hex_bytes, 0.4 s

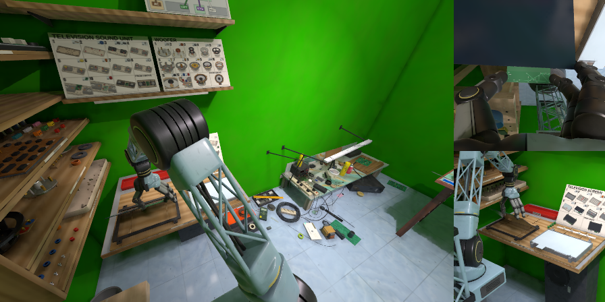R -376 648 522, 6 99 -12, 92 -1 40, 83, tips 0 -56 176, 30 94 176, 0 50 178, -30 97 176. Base. Camera 837, 0 54 84, 100 0 0

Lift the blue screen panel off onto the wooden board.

6AE7F9A987FDB8B8238D1800800800800800800800800800800800800800800800
